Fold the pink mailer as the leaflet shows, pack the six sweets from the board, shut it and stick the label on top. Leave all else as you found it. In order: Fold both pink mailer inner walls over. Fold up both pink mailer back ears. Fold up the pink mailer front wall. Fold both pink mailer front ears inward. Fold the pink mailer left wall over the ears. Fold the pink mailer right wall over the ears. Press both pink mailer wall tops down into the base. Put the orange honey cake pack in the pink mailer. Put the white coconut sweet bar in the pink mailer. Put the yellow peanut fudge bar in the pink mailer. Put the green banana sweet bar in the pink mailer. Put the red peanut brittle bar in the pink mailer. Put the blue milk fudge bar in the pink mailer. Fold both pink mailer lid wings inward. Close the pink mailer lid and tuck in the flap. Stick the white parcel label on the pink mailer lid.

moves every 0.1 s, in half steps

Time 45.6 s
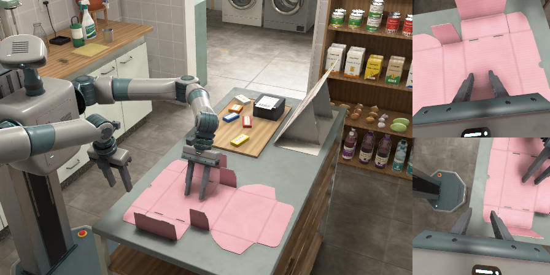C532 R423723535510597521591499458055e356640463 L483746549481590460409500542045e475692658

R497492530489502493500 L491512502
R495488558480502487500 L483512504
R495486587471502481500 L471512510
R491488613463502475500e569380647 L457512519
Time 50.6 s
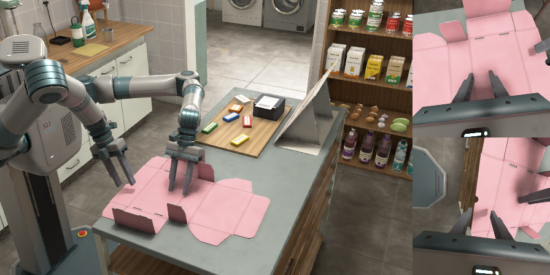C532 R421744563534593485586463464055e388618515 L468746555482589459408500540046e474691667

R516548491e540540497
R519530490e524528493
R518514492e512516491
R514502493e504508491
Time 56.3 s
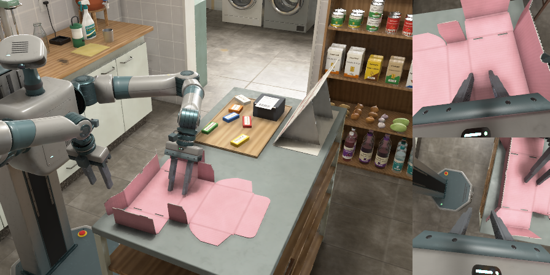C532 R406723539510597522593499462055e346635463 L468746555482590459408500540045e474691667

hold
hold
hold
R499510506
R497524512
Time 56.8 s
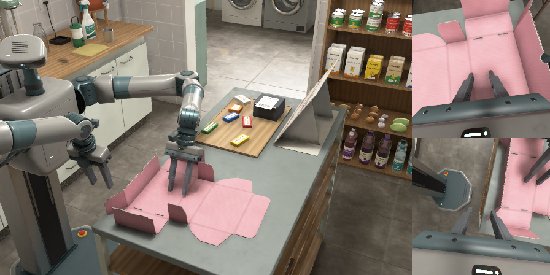C532 R406724539510597522593499462055e346635463 L468746555482590459408500540045e474691667

R496546518
R496560518
R495564513
R497556505e531516501
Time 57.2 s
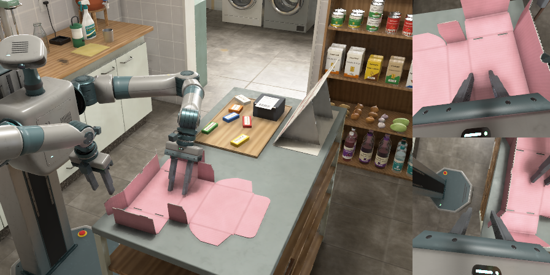C532 R406733542510597522593499462055e352637463 L468746555482590459408500540045e474691667

R497542487
R501526467
R511514451
R523508442
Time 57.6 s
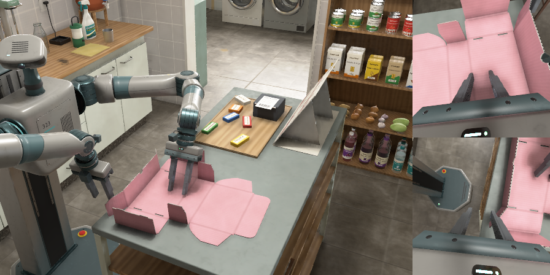C532 R406737538510597522593499462055e351640461 L468746555482589459408500540045e474691667

R539504445
R554500453e506520491
R563500465e524512503
R568500481e538504513
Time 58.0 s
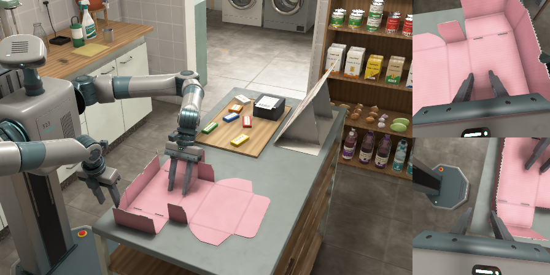C532 R415738530510597522593499462055e351644459 L468746555482590459408500540045e474691667

R569500501
R570500518
R565498537
R554498551
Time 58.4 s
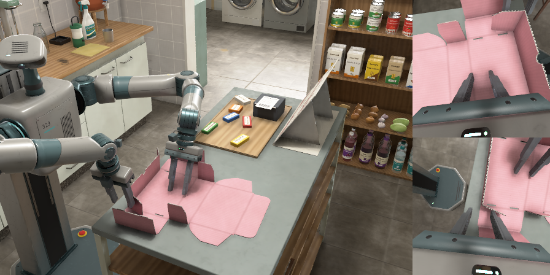C532 R424738531509597522593500462055e359644463 L468746555482590459408500540045e474691667

R538500566
R521498568e557480546
R508500553
R501500531
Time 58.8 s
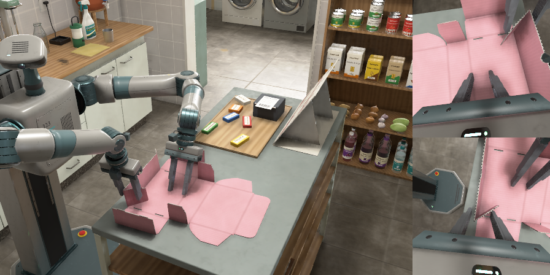C532 R429738542510597521593499462055e369641469 L468746555482589459408500540045e474691667

hold
hold
hold
R501498506500500500460
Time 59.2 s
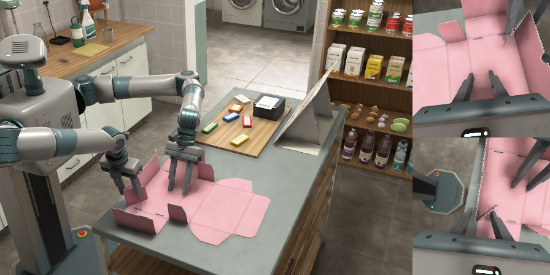C532 R429738543510597522593499462055e369640470 L468746555482590459408500540045e474691667

R504498511500500500460
R505500515500500500460
R505500515500500500490
R506500512500500500489
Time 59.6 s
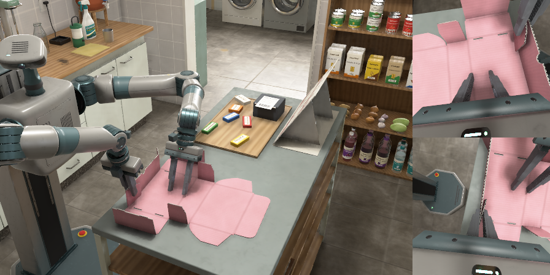C532 R429738545510597521592499462008e371640472 L468746555482590459408500540045e474691667

L494518501
L492504500
L490486500
L485450503500498500500
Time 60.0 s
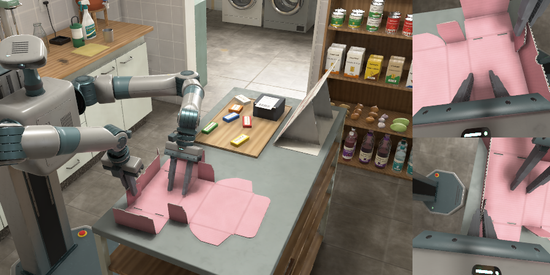C532 R430738545510597521592499461008e371640472 L467746555482590460408499540046e474690667

L480410506
L477382521502496498500
L466380542505498497500
L452402569509498496500
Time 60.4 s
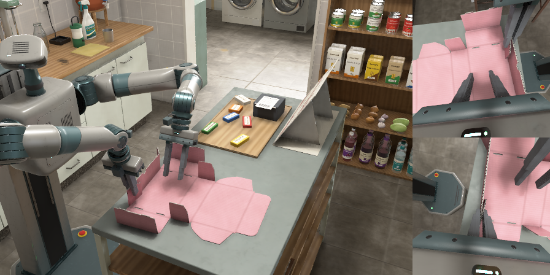C532 R430738545510597521592499462008e372639472 L464731557483590460408500538046e474682668

L436430594511498496500e484442562
L419460621515500495500
L407482639518500494500
L399494649520500494500
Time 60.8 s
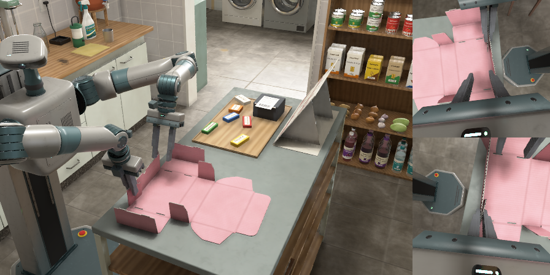C532 R430738545510597521592499462008e372639472 L452722577487594467407501538046e471673680

L396500651520500494500e471476592
L397506637517500496500e471478582
L405510620515502495500e472478568
L420512589
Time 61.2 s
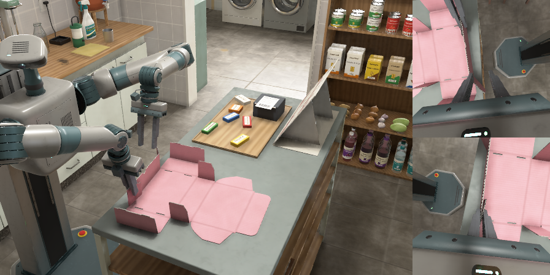C532 R430738545510597521592499462008e372640472 L436723597491596475407501538046e466669694

L441510561508502500500
L464506533
L480504516
hold
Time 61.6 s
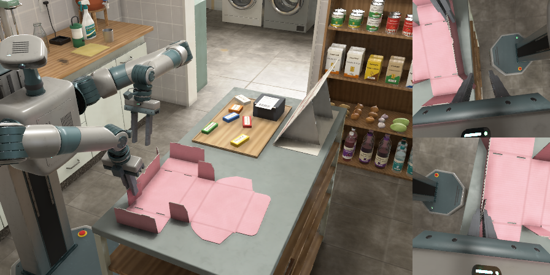C532 R430738545510597521592499462008e372640472 L431724603491597477407500538046e464668698

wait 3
L498498500
hold
R496498501
hold
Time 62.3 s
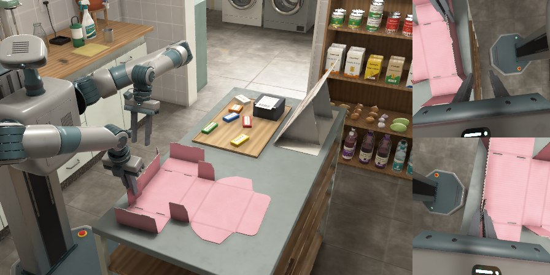C532 R430738545510597521592499462008e372640472 L430724603490597478408499538046e464668698

hold
hold
hold
L498512502500498500509
L498526502
